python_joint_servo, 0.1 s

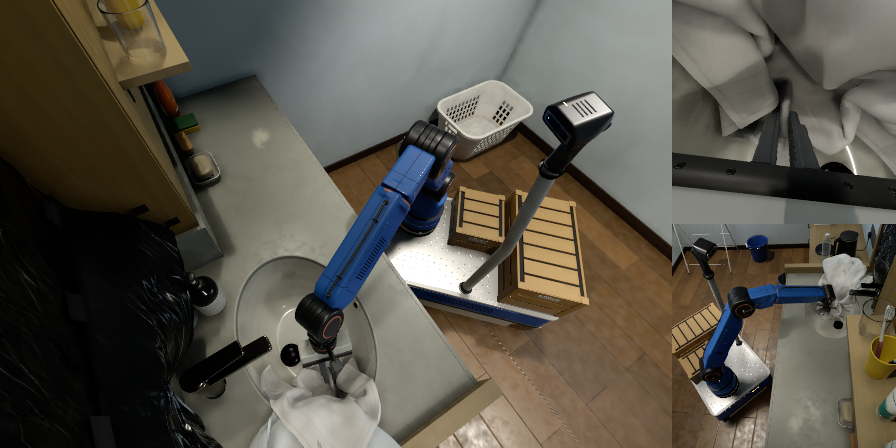R joints -70 30 81 20 56 -60, 493 770 677, -19 32 -93, 87 50 0, 13. Camera 477 874 1691, 10 -50 -86, -97 -25 3
arm.servo_j([-1.222, 0.531, 1.417, 0.356, 0.972, -1.043])
arm.gripper.move(0.013)

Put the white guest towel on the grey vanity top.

arm.servo_j([-1.217, 0.523, 1.405, 0.355, 0.996, -1.048])
arm.gripper.move(0.006)
